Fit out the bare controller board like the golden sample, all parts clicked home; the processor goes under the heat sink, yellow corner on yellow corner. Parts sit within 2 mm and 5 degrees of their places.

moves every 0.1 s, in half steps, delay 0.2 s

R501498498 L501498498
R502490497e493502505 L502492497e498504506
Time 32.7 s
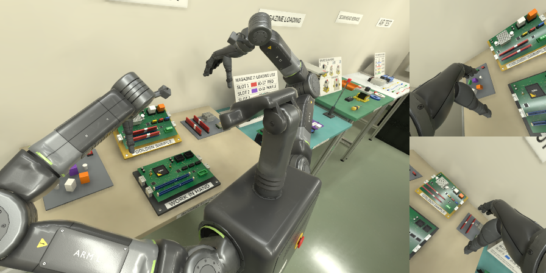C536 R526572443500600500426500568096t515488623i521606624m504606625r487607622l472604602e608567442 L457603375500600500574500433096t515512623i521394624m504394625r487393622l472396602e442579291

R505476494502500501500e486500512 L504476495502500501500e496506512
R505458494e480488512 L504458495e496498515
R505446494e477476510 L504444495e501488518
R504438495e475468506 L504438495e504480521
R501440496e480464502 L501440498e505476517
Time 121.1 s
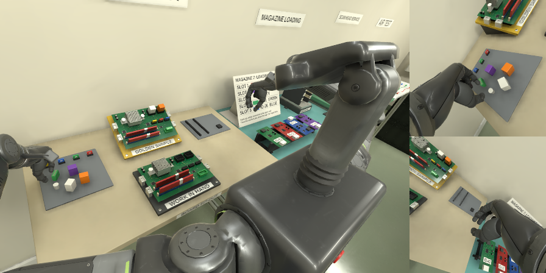C536 R568596445500600500439500579014t515532625i524561626m506562625r490541566l478539559e657573416 L402642366499600504513504401013t515473624i515433625m506457574r490460566l478461560e437596270

hold
hold
hold
L502498501
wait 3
L510512500
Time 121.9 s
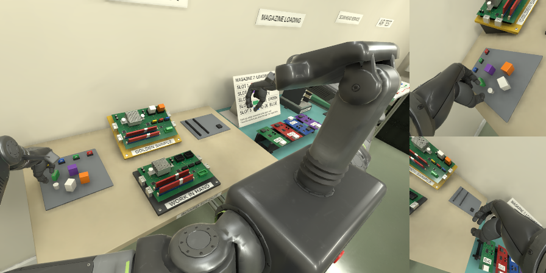C536 R568596445500600500439500579014t515532625i524561626m506562625r490541566l478539559e657573416 L402642367499600504513504401013t515473624i515433625m506457574r490460566l478461560e437597271

L518528499
L518542499
L513542500
L507536501
L503526500503500500500e501502496
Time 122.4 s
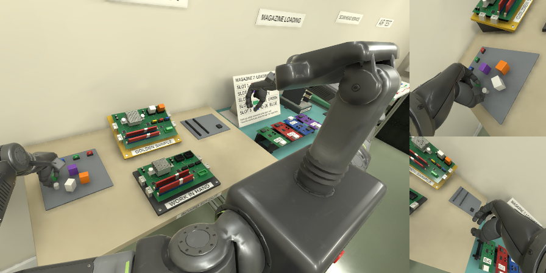C536 R568596445500600500439500579014t515532625i524561626m506562625r490541566l478539559e657573416 L405649367499600504513504401013t515473624i515433625m506457574r490460566l478461560e437599270

L501514498
hold
hold
hold
Lt500499500i499502500
Lt500496500i500504500
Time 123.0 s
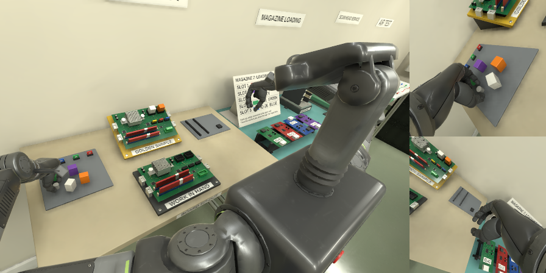C536 R568596445500600500439500579014t515532625i524561626m506562625r490541566l478539559e657573416 L405653367499600505513506401013t515472624i515433625m506457574r490460566l478461560e437599269

Li500505500
Li500505500
Lt500497500i500505500
Li500505500
Lt500497500i501505500
Lt500497500i501506500
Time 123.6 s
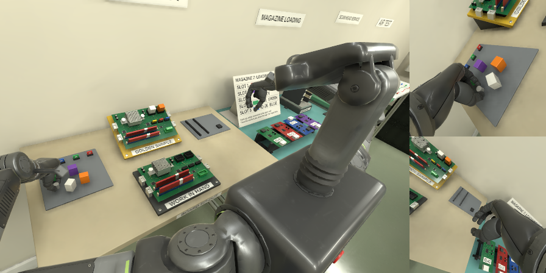C536 R568596445500600500439500579014t515532625i524561626m506562625r490541566l478539559e657573416 L405653367499600505513506401004t515468624i516440626m506457574r490460566l478461560e437599269

Lt500498500i500503499
Lt501494498i501507497m500500498r500500498l501500498
Lt501490497i501509496m500500497r500500497
Ll501500497
Lt501490497i501509497m500500497r500500497
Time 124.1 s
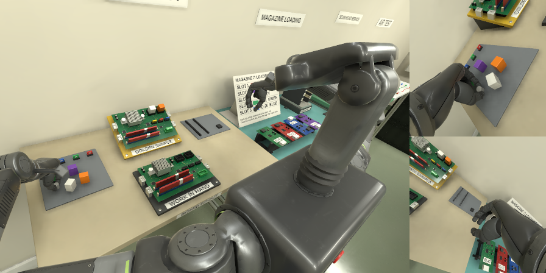C536 R568596445500600500439500579014t515532625i524561626m506562625r490541566l478539559e657573416 L405653367499600505513506401002t515467624i516443625m506456573r490460564l479461558e437599269

Lm500500497r500500497l501500497
Lm500500497
Lm500500497r500500497l500500498
L501488498m500500497l500500498
L501470498
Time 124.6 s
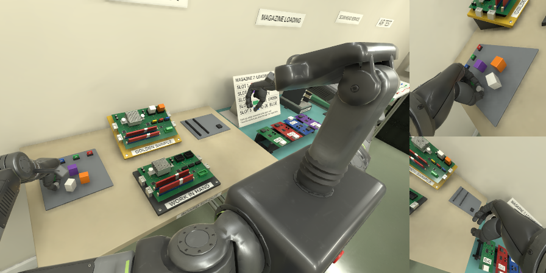C536 R568596445500600500439500579014t515532625i524561626m506562625r490541566l478539559e657573416 L405653367499600505513506401002t515466624i516443625m506456569r490460560l479461555e437599269

L503444500m500500497r500499498l500499498
L508424503500498500500
L530418511500494500500
L562418521500490500500t502490497m500499498r499499499l500499499
L594434533500484500500
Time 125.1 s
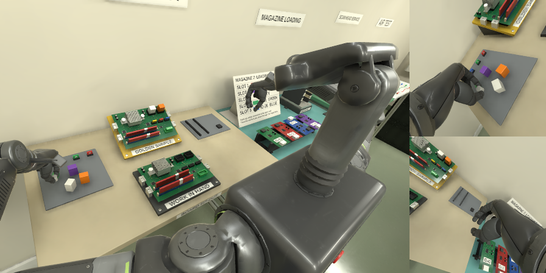C536 R568596445500600500439500579014t515532625i524561626m506562625r490541566l478539559e657573416 L407640368499600506515506401002t515466624i516443625m506456565r490459558l479460552e437595269

L616454540500480500500
L629476546498478499500m500500499r500499499l500499499e494494531
L631490547498476499500
L633496548498474499500
L634500546501472498500
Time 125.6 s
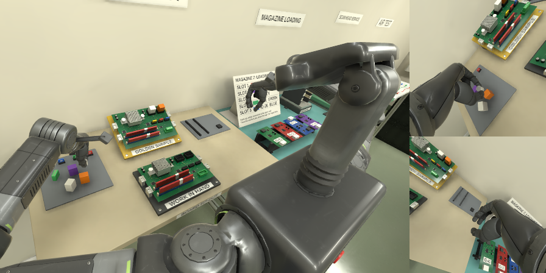C536 R568596445500600500439500579014t515532625i524561626m506562625r490541566l478539559e657573416 L434630377498600505530505405002t515466624i516443625m506455563r490458556l478458551e436593274

L634498546501472498500
L631500547500474500500e509512621
L629500546500476500500e519508632
L619500542500478500500e529506629
L610504538498482499500e537510621
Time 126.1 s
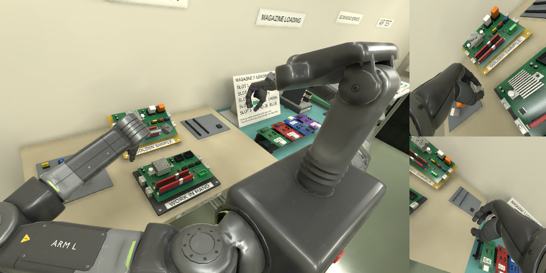C536 R568596446500600500439500579014t515532625i524561626m506562625r490541566l478539559e657573416 L466630389497600505551506414002t515466624i516443625m506455563r490458556l478458551e437596300

L601506533498486499500e543510610
L585512528500490500500e542512589
L567518522e537514567
L549524515500498500500e530516546
L531528509e520516526
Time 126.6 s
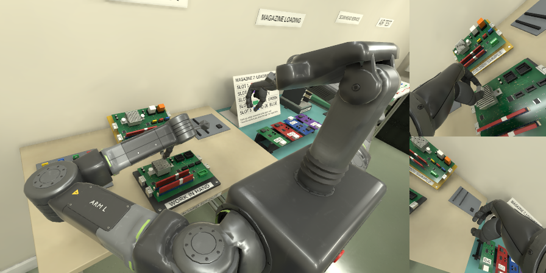C536 R568596446500600500439500579014t515532625i524561626m506562625r490541566l478539559e657573416 L489633398497600504560505420002t515466624i516443625m506455563r490458556l478458551e446599324

L518524504
L506518499
L501510498
hold
L500500497
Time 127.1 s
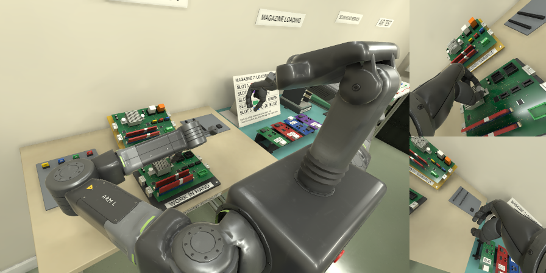C536 R568596446500600500439500579014t515532625i524561626m506562625r490541566l478539559e657573416 L494638399497600504560505420002t515466624i516443625m506455563r490458556l478458551e449602328

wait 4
L498498496
L497498495
hold
hold
hold
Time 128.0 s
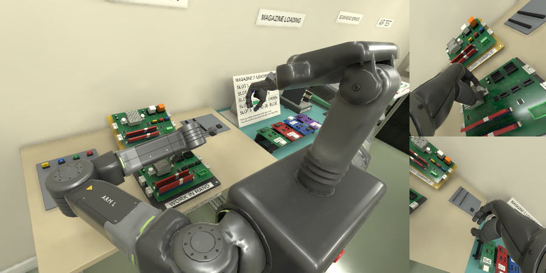C536 R568596446500600500439500579014t515532625i524561626m506562625r490541566l478539559e657573416 L494638399497600504560505420002t515466624i516443625m506455563r490458556l478458551e449602327

L500500500500498500500
L500504500
L498506499
L500506497
L500506497
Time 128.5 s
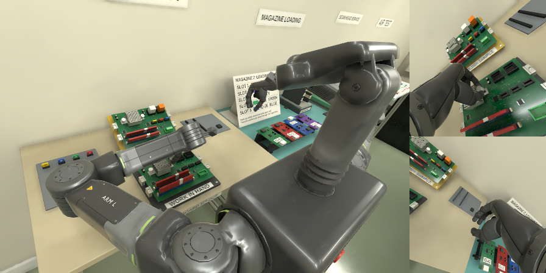C536 R568596446500600500439500579014t515532625i524561626m506562625r490541566l478539559e657573416 L494639399497600504561505421002t515466624i516443625m506455563r490458556l478458551e449603328

L500508497
L500508497
L500506497
L500504497
hold
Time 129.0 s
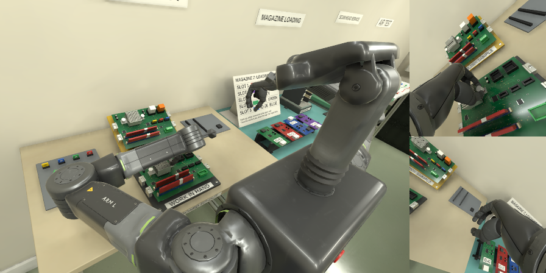C536 R568596446500600500439500579014t515532625i524561626m506562625r490541566l478539559e657573416 L494641399497600504561505421002t515466624i516443625m506455563r490458556l478458551e449604327

hold
hold
Lt503484495i503515495m500500501l501500501
Lt504475490i505524489
L500502497i505525489r500499500
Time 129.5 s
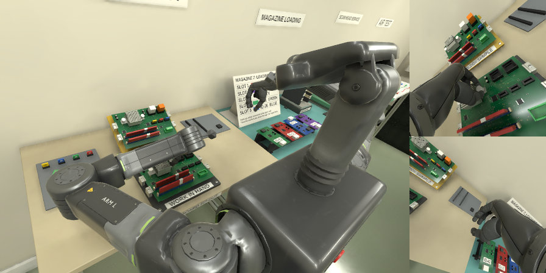C536 R568596446500600500439500579014t515532625i524561626m506562625r490541566l478539559e657573416 L494642399497600504561505421002t515466624i516443625m506455563r490458556l478458551e449604327

L500506497t504475490i505526488m500500499
L498510499l500500499
L498510499
L500510497
L500514497
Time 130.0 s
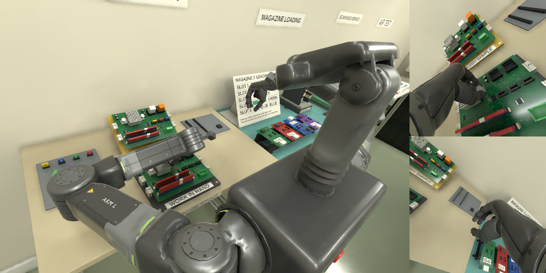C536 R568596446500600500439500579014t515532625i524561626m506562625r490541566l478539559e657573416 L494643399497600504561505421001t515465624i516443625m506455563r490457556l478458551e449605327

L500518497
L500520497
L500518497
L500514497
L500506497
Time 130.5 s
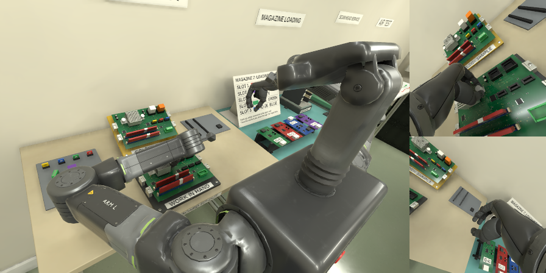C536 R568596445500600500439500579014t515532625i524561626m506562625r490541566l478539559e657573416 L494644399496600505561506421001t516465624i516443625m506455563r490457556l478458551e449606326

L500500497
L500494497
L500490497
hold
hold
